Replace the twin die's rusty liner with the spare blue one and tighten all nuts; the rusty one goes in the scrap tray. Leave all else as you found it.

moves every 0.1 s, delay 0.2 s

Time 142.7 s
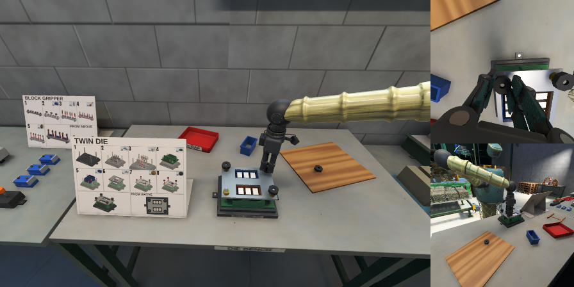C537 R553628386500600500488500401031e644532318

R500500500500449500500
R500500500500449500500e503510501
R500500500500448499500
R500500500500448500500e502508501
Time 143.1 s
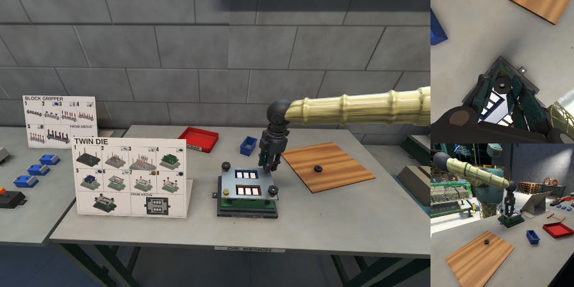C537 R553628386500600500560500420031e646536318

R500500500500449500500e503509501
R500500500500449500500
R500500500500448500500e502508501
R500500501500448500500
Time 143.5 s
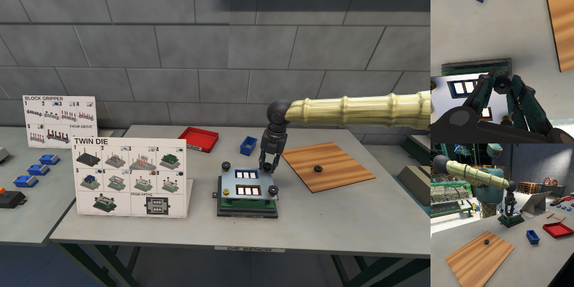C537 R553629386500600500599500485031e647539319

R500500501500449500500e502508501
R499500501500449500500
R499500500500458500500e501506501
R499500500500478500500
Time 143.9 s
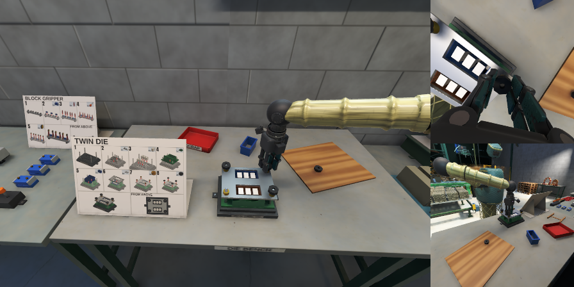C537 R553628386500600500583500556031e648542319

hold
hold
R499500500500500500514
hold
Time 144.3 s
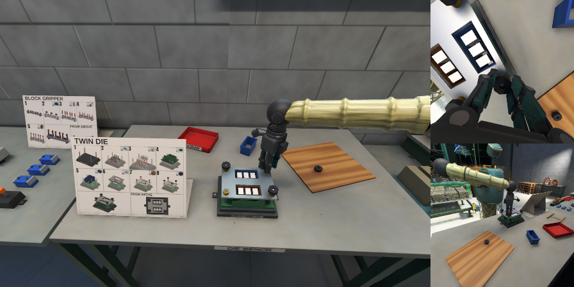C537 R554628386500600500576500565031e649543319

hold
hold
R500500500500502500500
R500500500500520500500
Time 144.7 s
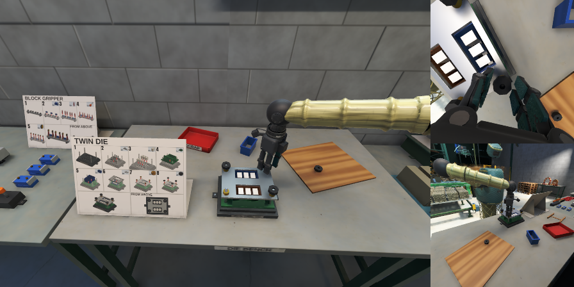C537 R553629386500600500576500565045e648543319

R499500500500540500500e498495500
R499499500500550500500
R500500500500552500500e497494500
R500499500500553499500e498494500
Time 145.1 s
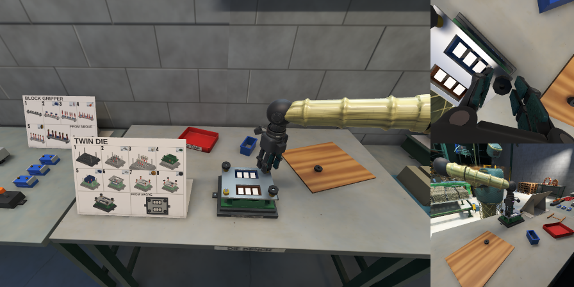C537 R553628386499600500599501513045e648541319

R500500499500553499500
R499500500500553500500e498493499
R499499500501553500500
R500499499500552500500e498493499
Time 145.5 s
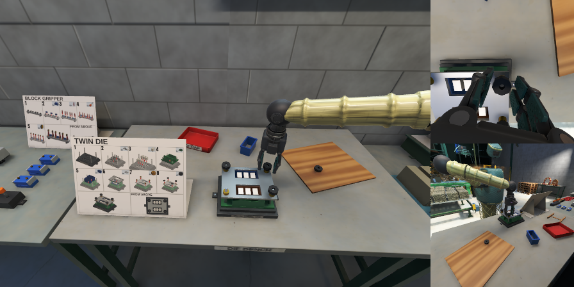C537 R553628386500600500578500438045e647538319

R499499499500552500500
R500500500500552500500e496492500
R500500500500553499500e497493500
R499500500500553500500
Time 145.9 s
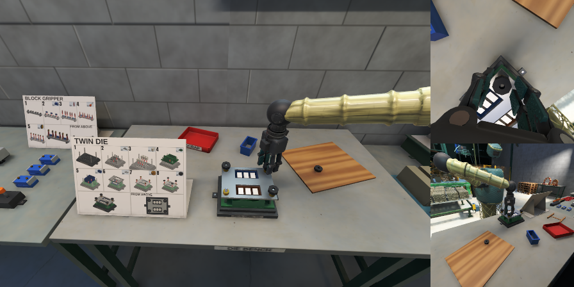C537 R554628386500600500512500401045e645534318

R499500500500552500500e495490500
R499499500500552500500
R500499499500553500500e494490500
R500499500500553500500e495491500
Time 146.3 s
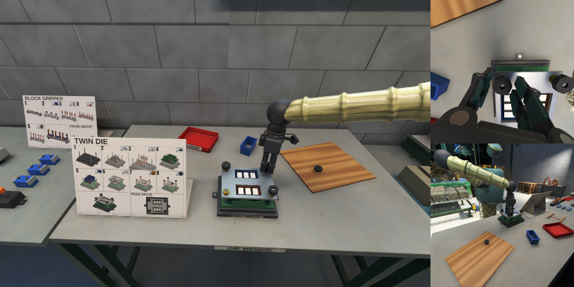C537 R553628386500600500438500421045e643530318

R500500500500552500500e495490500
R500500500500552500500e494489500
R499500499500553500500e492488500
R499499500500553500500e491487500
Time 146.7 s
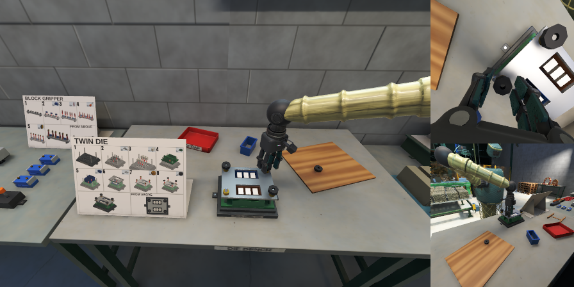C537 R554629386500600500401500488045e641526318

R500499500500552499500e492487500
R500499500500552500500
R500500499500553500500e491486499
R499499500500552500500
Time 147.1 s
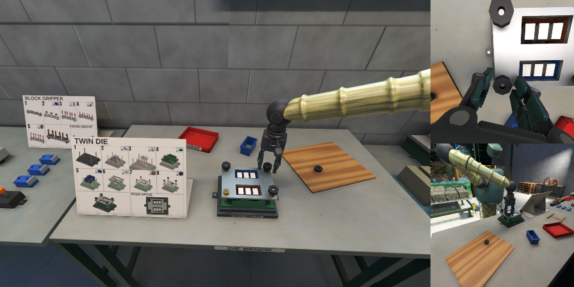C537 R554629386500600500421500562045e638520318

R499499500500552500500e489485499
R500499500500553500500e489484499
R500500499500544500500
R500500500500530500475e492490500
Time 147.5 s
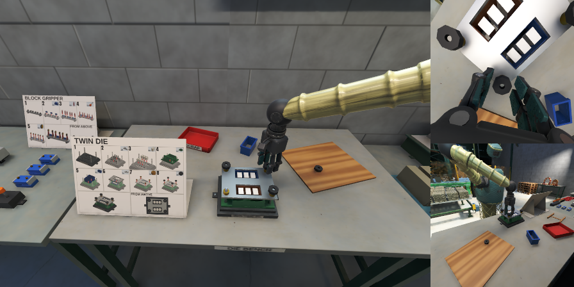C537 R554628386500600500479500598045e633513317

R499500500500516500500
R500500500500506500500
hold
hold
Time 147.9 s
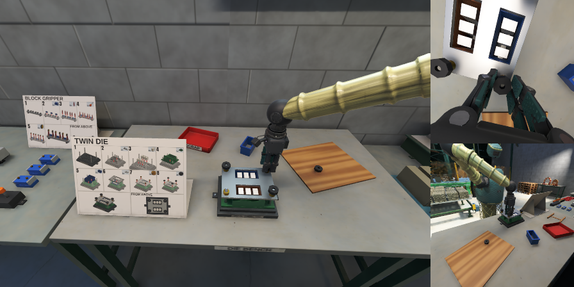C537 R553629386500600500508500600031e631510317

R500500500500486500500e504506500
R500500500500464500500e510513501
R500499500500450500500e513518501
R499499500500446500500e513518501
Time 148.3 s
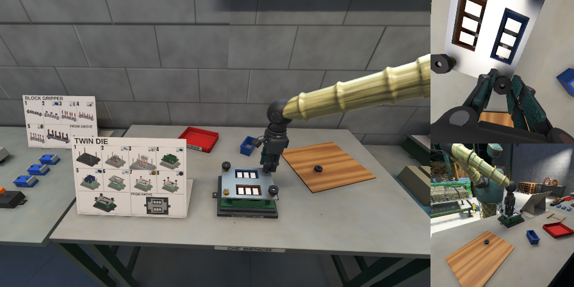C537 R554628386500600500484500599031e633512318

R499499500500446500500
R499499499500446500500e511516501
R500499499500447500500
R500499499500447500500e509515501
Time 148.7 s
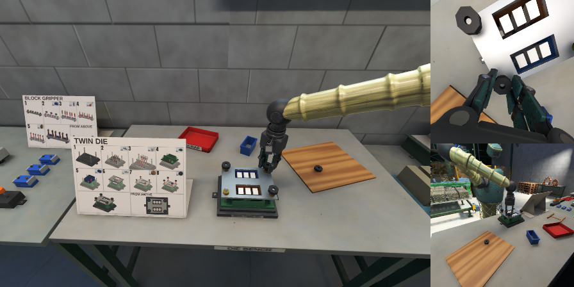C538 R554628386500600500412500548031e638520318

R500499499500448500500
R500499499500449500500e508514500
R500499499500448500500
R500499499499448500500e507512500
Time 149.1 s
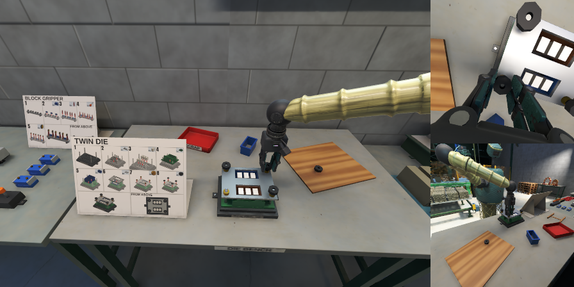C537 R554628386500600500404500473031e641525318

R500499499500448500500
R500499499500449500500e506511500
R500499499500449500500
R500499500499448500500e505511501
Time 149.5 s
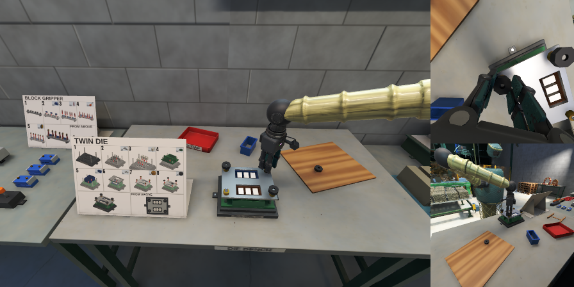C537 R553628386500600501449500414031e644530318

R500499500500448499500
R500499500500449500500e504510500
R500499500500448500500
R500499500500448500500e504509500
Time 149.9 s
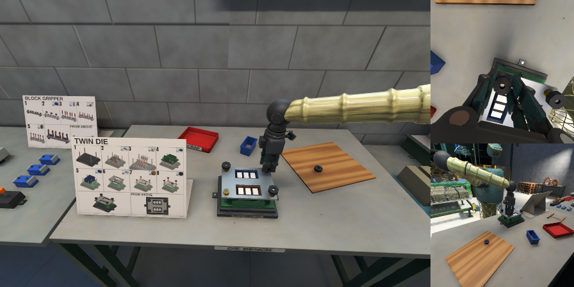C537 R553628386500600500514500401031e645534318

R500499500500449500500
R500499500500449500500e502507501
R500499500500448500500e503509501
R500499500500448500500
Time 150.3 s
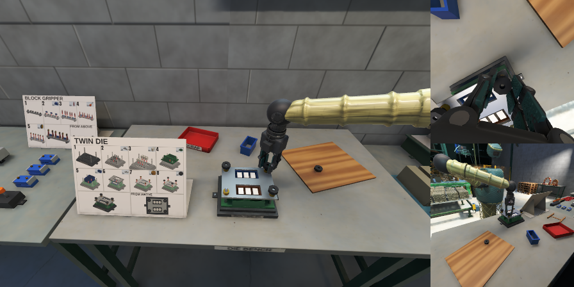C537 R553628386500600500585500447031e647538318

R500499500500448500500e501507501
R500499500500448500500
R500499500500449500500e501506501
R499499500500449500500e502508501
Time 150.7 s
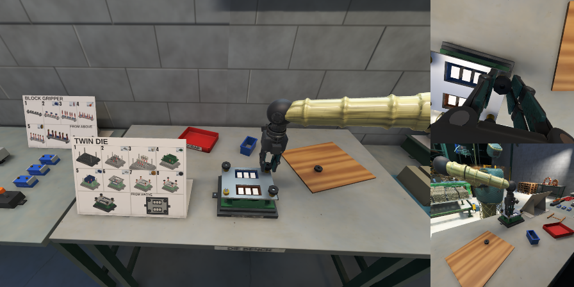C537 R554628386500600500598500521031e648541318

R499499500500456500500
R499499500500476500500
hold
R499499500500499500500
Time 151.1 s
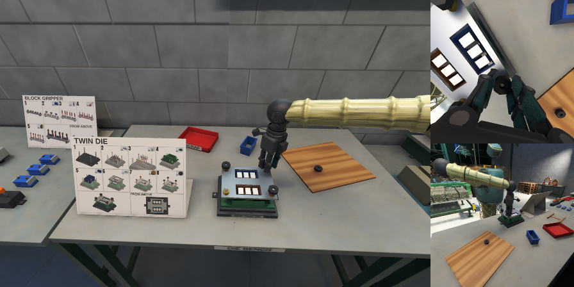C537 R554628386500600500576500565031e648543319

hold
hold
R499499500500500500514
hold
hold
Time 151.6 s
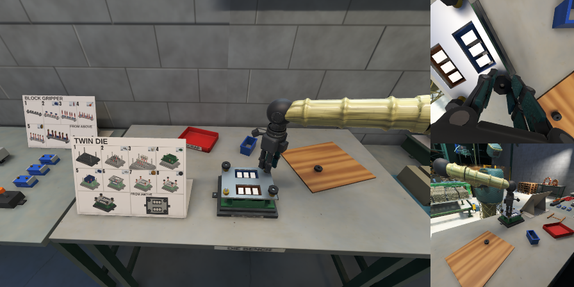C537 R553628386500600500576500565041e648543319

hold
R500500500500508500500
R500500500500527500500e500499500
R499500500500544500500
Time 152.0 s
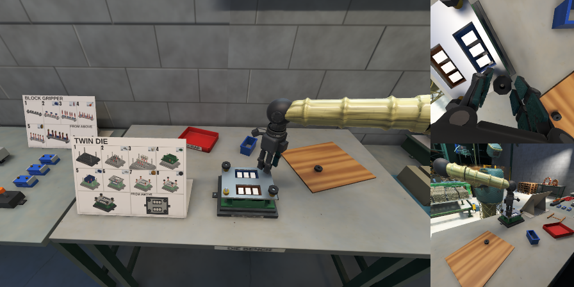C537 R553628386500600500582500558045e648542319

R499500500500550500500e498494500
R500500500500550499500
R500499499500551499500e499495499
R500499499500551500500
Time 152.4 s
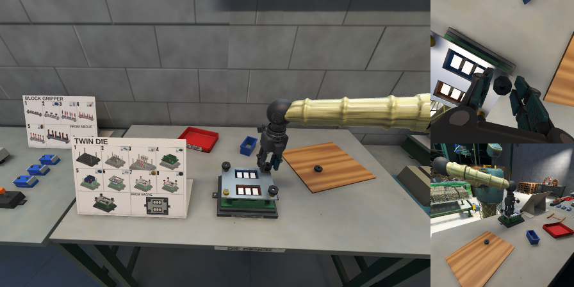C537 R553628386500600500599500488045e647540319

R500500500500551500500
R499500500500551500500e497492500
R499499500500550500500
R500500500500550499500e498494500
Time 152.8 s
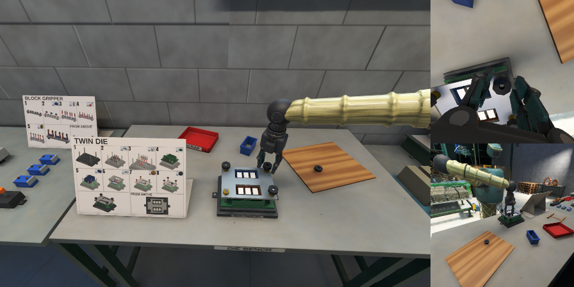C537 R553628386500600500563500423045e647537318

R500499500500551499500
R499500500500552500500e496492500
R499499500501553500500
R500500499500553500500e496491499
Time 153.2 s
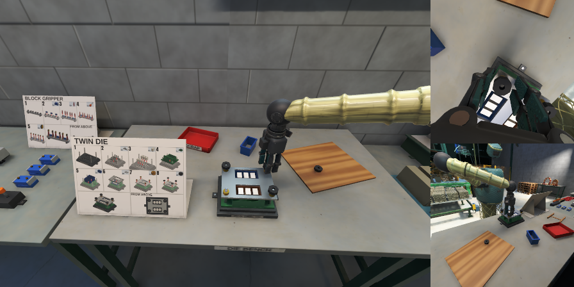C537 R553628386500600500492500400045e645534318

R500499499500553500500e496493500
R500500500500553500500
R499500500500553500500e494489500
R499499500500553500500
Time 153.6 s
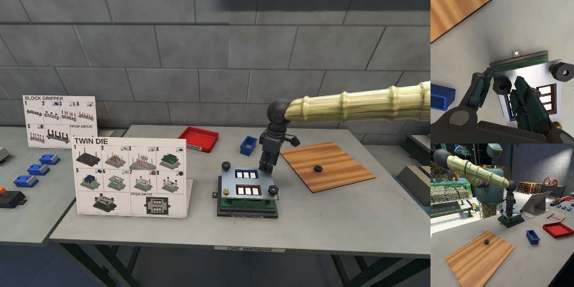C537 R554628386500600500430500428045e643529318

R500499499500553499500e494489500
R500499500500553500500
R499500500500554500500e493488500
R499500500500553500500
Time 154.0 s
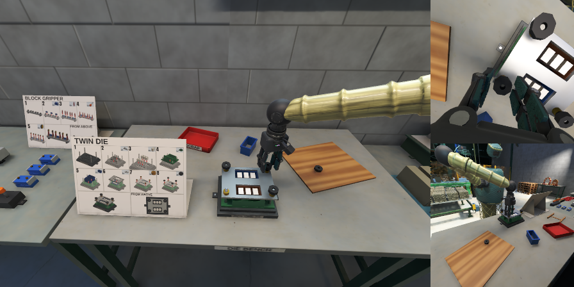C537 R554628386500600500400500510045e641524318

R499499500500553500500e492487499
R500499499500543500500
R500500499500529500475
R500499500500515500500
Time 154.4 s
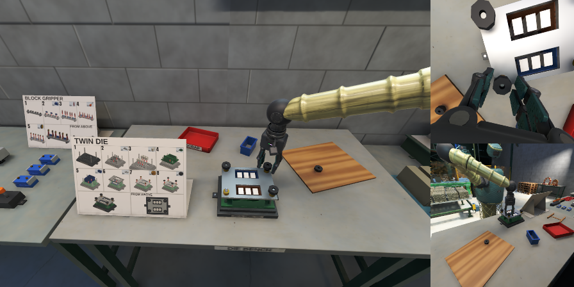C537 R554628386500600500429500571044e637519318

hold
hold
hold
R500500500500485500500e504507501
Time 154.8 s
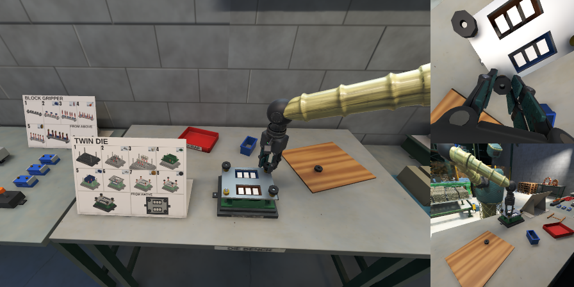C537 R553628386500600500436500577031e636517317

R500500500500463500500e508513501
R500500500500451500500e509515501
R500500500500448500500e508514501
R500500500500447500500e508514501
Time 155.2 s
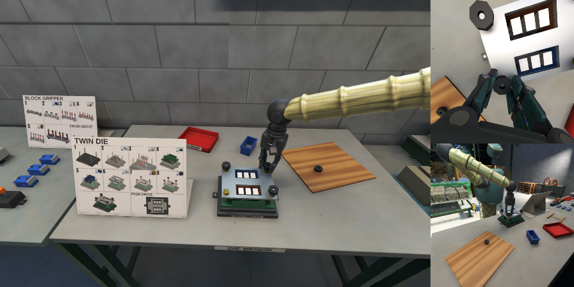C537 R553628386500600500405500533031e639521318

R500500500500447500500e507513501
R500500500500448500500e506513501
R500500500500448500500
R500500500500448500500e506512501
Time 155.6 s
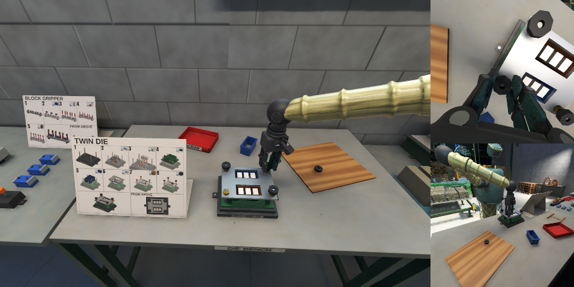C537 R553628386500600500410500456031e642527318

R500500500500448500500
R500499500500448500500e505512501
R500500500500447500500
R500499500500447500500e505510500
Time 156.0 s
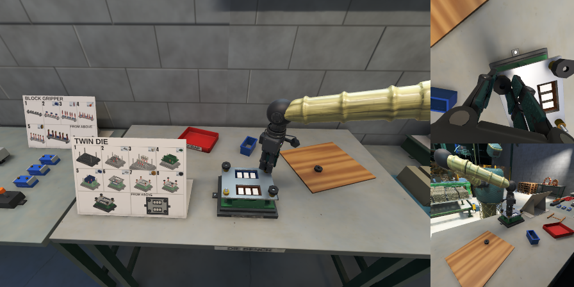C537 R553628386500600500458500409031e644532318

R500499500500448500500
R500499500500448500500e504509500
R500499500500448500500
R500499500500448500500e504509500
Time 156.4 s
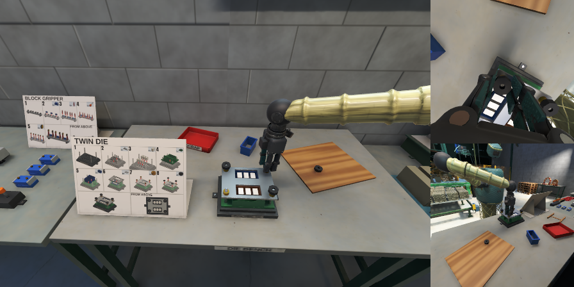C537 R554628386500600500543500410031e646535318

R500499500500447500500
R500499500500447500500e503508500
R500499500500448500500
R500499500500448500500e503508500
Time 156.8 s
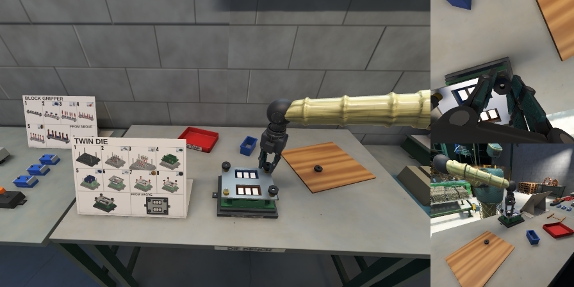C537 R554628386500600500594500466031e647539318

R500499500500447500500
R500499500500448500500e502508501
R499499500500448500500
R499499500500459500500
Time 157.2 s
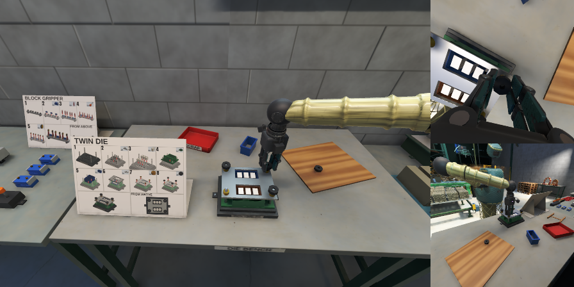C537 R554628386500600500591500542031e648542318

R499500500500480500500
R499500500500495500500
hold
hold
